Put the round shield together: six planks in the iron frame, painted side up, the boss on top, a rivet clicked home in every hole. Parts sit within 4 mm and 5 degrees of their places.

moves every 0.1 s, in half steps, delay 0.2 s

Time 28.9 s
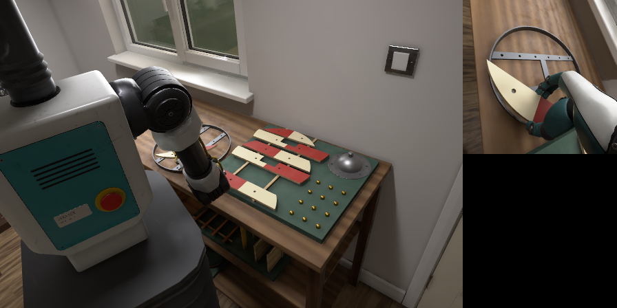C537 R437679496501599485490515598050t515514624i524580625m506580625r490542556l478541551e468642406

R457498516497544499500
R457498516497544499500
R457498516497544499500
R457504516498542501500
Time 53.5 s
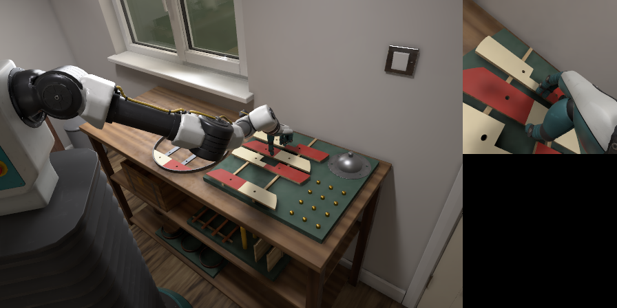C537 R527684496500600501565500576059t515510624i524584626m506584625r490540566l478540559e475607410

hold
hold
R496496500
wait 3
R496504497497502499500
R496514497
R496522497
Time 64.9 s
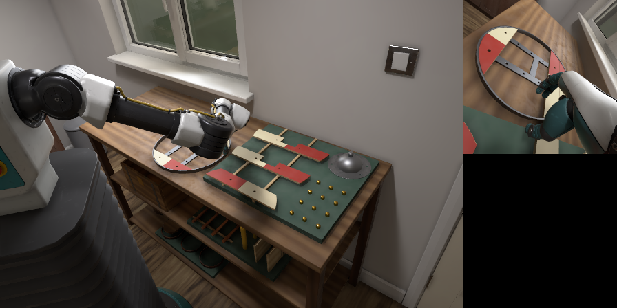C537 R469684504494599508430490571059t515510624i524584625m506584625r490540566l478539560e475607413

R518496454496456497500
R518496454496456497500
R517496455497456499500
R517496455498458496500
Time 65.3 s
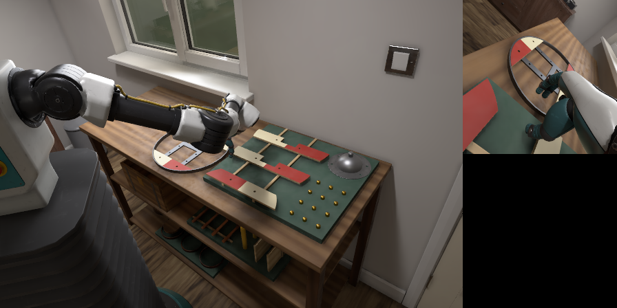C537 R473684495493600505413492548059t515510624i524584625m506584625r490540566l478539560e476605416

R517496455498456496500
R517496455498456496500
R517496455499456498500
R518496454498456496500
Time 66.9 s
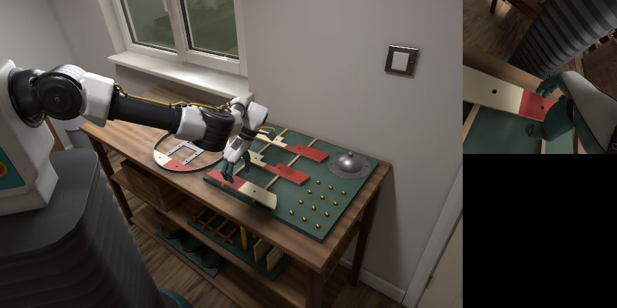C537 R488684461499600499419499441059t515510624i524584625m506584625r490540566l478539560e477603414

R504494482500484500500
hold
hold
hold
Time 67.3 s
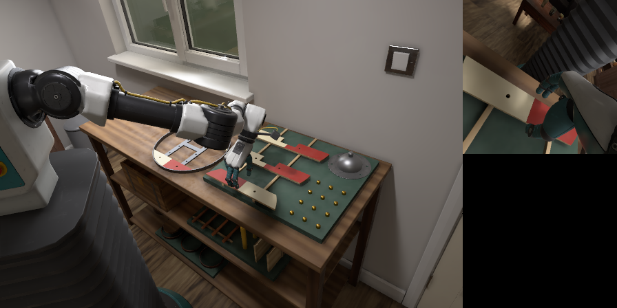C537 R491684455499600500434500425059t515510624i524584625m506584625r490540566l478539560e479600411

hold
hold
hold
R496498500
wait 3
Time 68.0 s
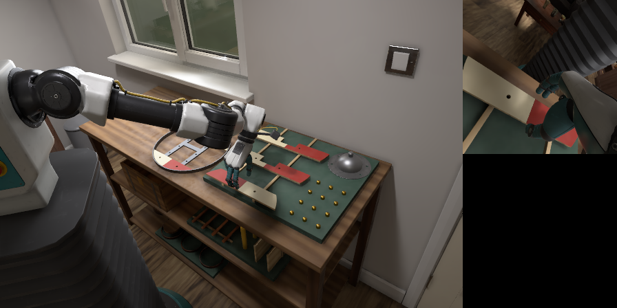C537 R491684455500600500434500425059t515510624i524584625m506584625r490540566l478539560e479599411

R497506499501498497500
R499514498
R497522499
R498522501
R496520500
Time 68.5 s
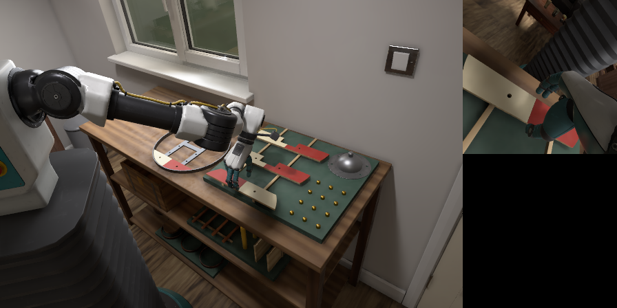C537 R491686455500600500435500424059t515510624i524584625m506584625r490540566l478539560e478601411

R497512499
R497504499
hold
hold
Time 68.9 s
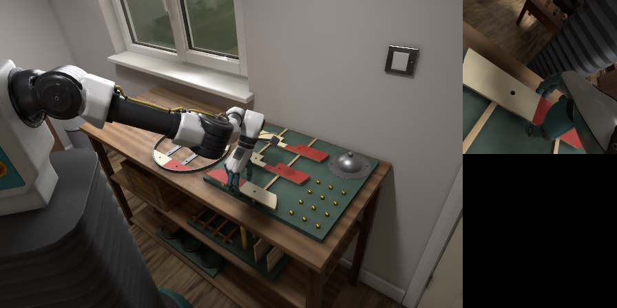C537 R491690455500600500435500424059t515510624i524584625m506584625r490540566l478539560e475607411

Rt500505500i500495500m500495500
hold
Rt500505500i500495500m500495500
Rt501503500i500499500m500499500
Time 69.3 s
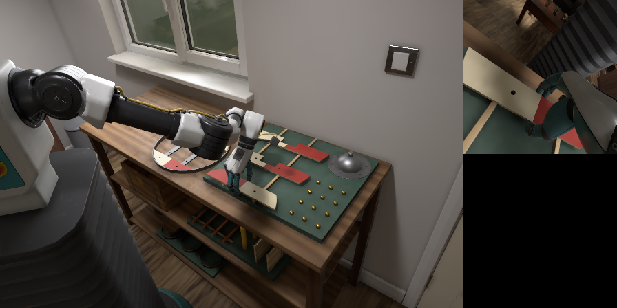C537 R491691455501600500435501424056t515511624i524583625m506583625r490540566l478539560e475607412

Rt501510499i500496500m500496499r500500498l501501498
Rt501517498i499493499m500493498r500500497
Rt501518497i499492499m500492498r500500497l501500497
Rt501518497i499490499m500490498r500500497l500500497
Rr500500497
Rr500500497l500500498
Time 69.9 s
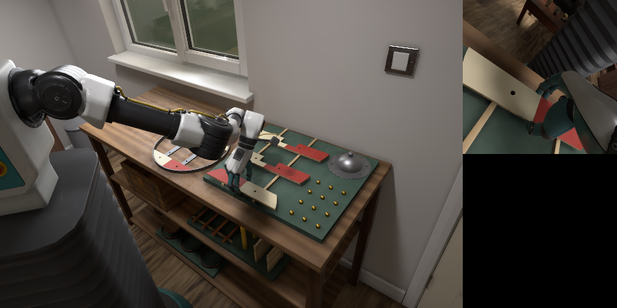C537 R491691455501600500435501424051t515514624i523580625m506580625r490540564l479540558e475607412

R497496499m500491498r500500497l501501498
hold
R497492499r500501497l500501498
R497486499
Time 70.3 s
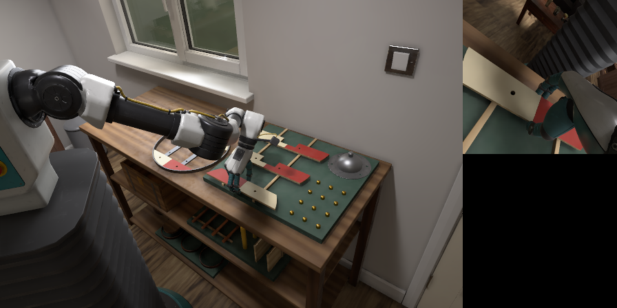C537 R491691455501600500435501424050t515514624i523579625m506579625r490540560l479540554e475607412

R497478499
R497470499r499501499l500501498
R495470503500504500500
R487478509500510500500
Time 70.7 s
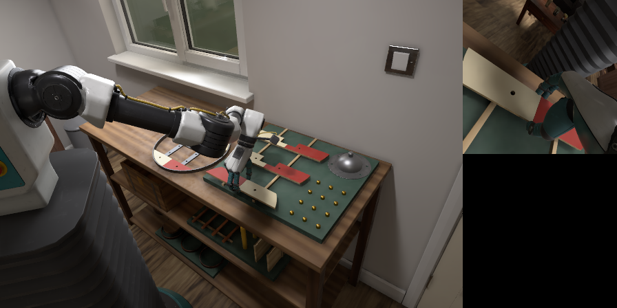C537 R491689455501600500435501424050t515514624i523579625m506579625r490541557l479541552e476605411

R477490517500520500500r500502499
R468496526502528499500
R462496534502534499500
R456496537502538499500
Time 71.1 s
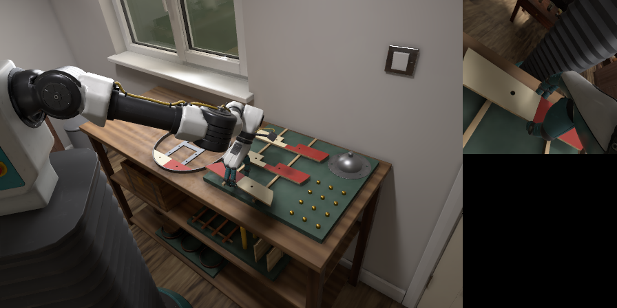C537 R488686457501600500429501430050t515514624i524579625m506579625r490543556l478542551e478601411

R453496539502542499500
R453496539503544496500
R454496538503544496500
R458496536503544496500
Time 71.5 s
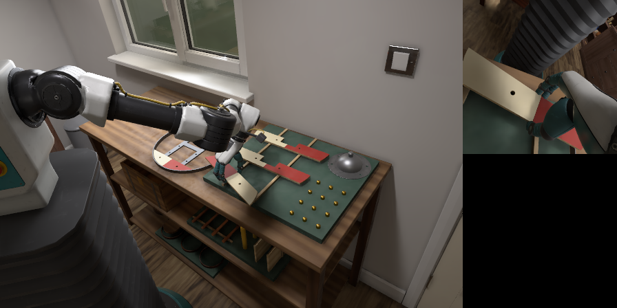C537 R481686463502600501415502448050t515514624i524579625m506579625r490543556l478542551e478602412

R458496536501544497500
R458496536501544497500
R458496536502542499500
R462496534501544497500
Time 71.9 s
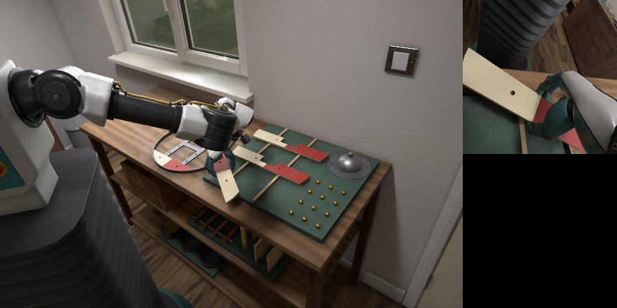C537 R473686472505600500402505478050t515514624i524579625m506579625r490543556l478542551e479601411

R461496532501544497500
R461496532501544497500
R462496531501542497500
R462496531501544497500
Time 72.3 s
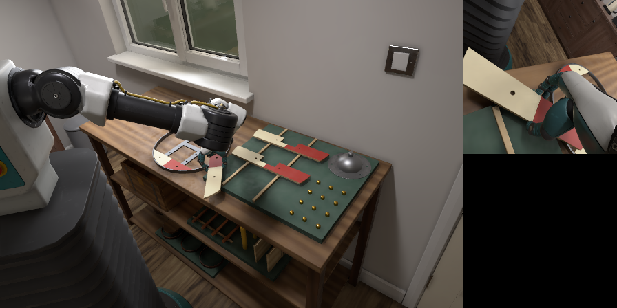C537 R465686478507600499401507507050t515514624i524579625m506579625r490543556l478542551e479600410

R462498531501544497500
R463496533501544497500
R464498530499544498500
R466496530499544498500
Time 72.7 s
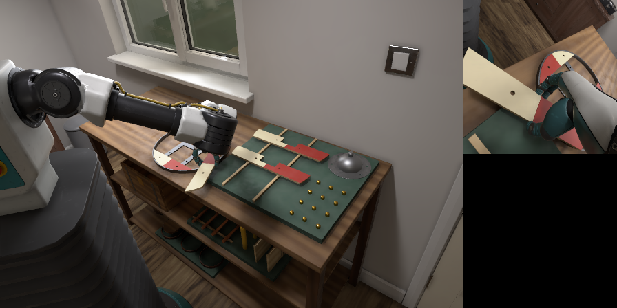C537 R459686484508600497407509536050t515514624i524579625m506579625r490543556l478542551e479601408

R466498530499544498500
R467496531501544497500
R466498530499544498500
R466496530499544498500
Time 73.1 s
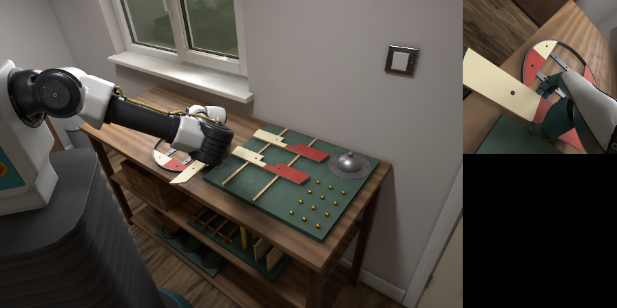C537 R452686490508599493422510561050t515514624i524579625m506579625r490543556l478542551e476607406

R468496529499544498500
R468496529499542498500
R469498528499542498500
R468498529499544498500
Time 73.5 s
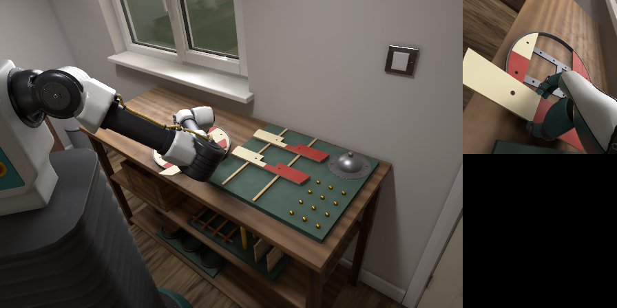C537 R446686495506599491443511581050t515514624i524579625m506579625r490543556l478542551e468617404

R469498528496544497500
R468496526497544499500
R470498525497544499500t500518497i500491499
R470498525499544498500
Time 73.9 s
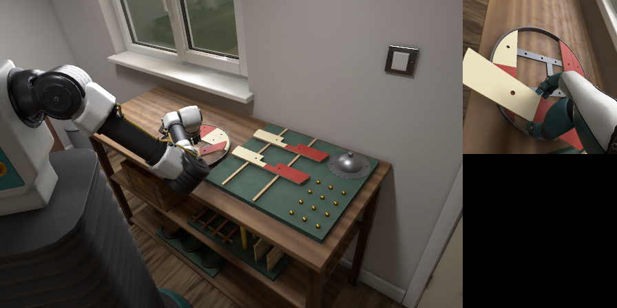C537 R441686501504599487468513594050t515514624i524579625m506579625r490543556l478542551e457629405

R471498527499542498500
R473496526499542498500
R473498526497544499500
R472498524497544499500
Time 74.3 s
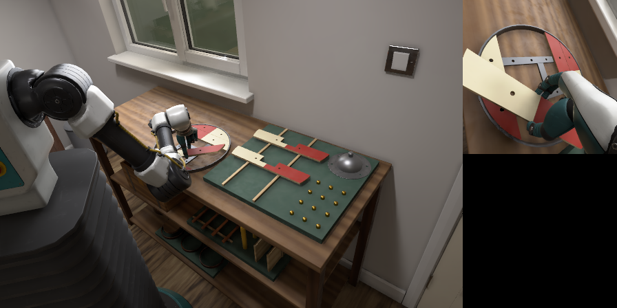C537 R435686506500599486497514599050t514514624i524579625m507579625r490543556l478542551e443637408

R472498524497544499500
R472496524497544499500
R474498523497544499500
R474502523498542501500
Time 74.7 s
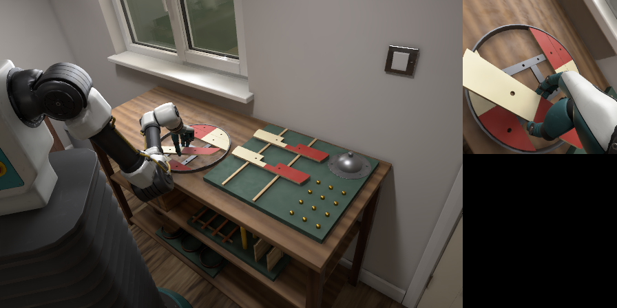C537 R430686510496599485526516595050t514514624i524579625m507579625r490543556l478542551e429642414

R475508520500540500500
R476512519500538500500
R481516515499532498500t502518498m499491498
R486520512497526499500
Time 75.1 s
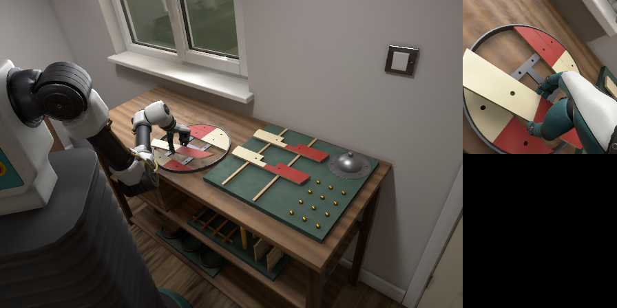C537 R425687515491599486552517584050t514514624i524579625m507579625r490543556l478542551e417644420

R490516507500516500500
R495508503500508500500
hold
R497496499
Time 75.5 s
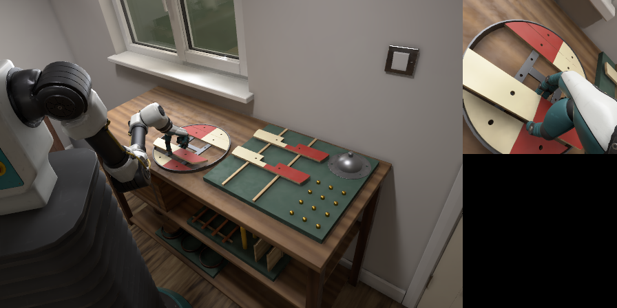C537 R423691517489598487564518575050t515514624i524579625m506579625r490543556l478542551e411643424

hold
R497498499
R499504498501500502500
R499512498502500504500
R501516497
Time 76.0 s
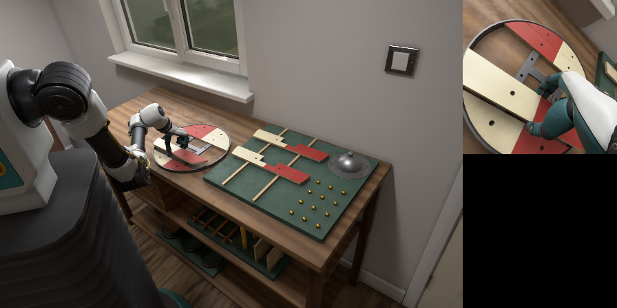C537 R423691517489598487564517575050t515514624i524579625m506579625r490543556l478542551e410643425

R499516498
R496512497
R495510496
hold
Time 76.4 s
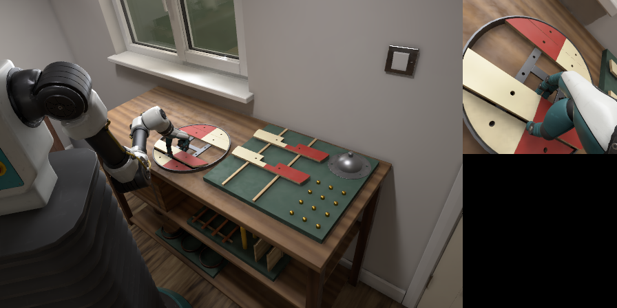C537 R423695517487598487564518575050t515514624i524579625m506579625r490543556l478542551e411643424

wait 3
Rt501514498i499493499m500493499
Rt500505500i500498500m500498500
Rt500499500i500501500m500501500
R498498501t500497500i500503500m500503500
Rt500496500i500504500m500504500
hold
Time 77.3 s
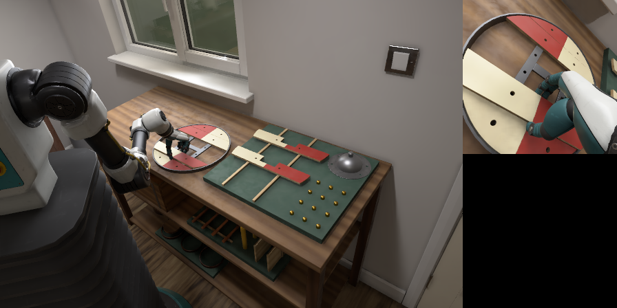C537 R422696517487598487564518575053t515513625i524580625m506580626r490543556l478542551e411643424

R499496498r500500503l500499501
Rr500498506l501498505
Rt501500500r500499504l500498504
Rr500498505l501499506
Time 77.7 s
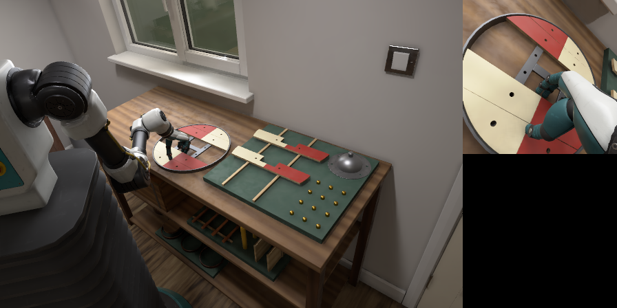C537 R422696517487598487564518575060t515509625i524584625m506584626r490543557l478542551e411643424

Rt500501500
Rr500498503l501500504
Rr500500502l500500502
Rr500500502
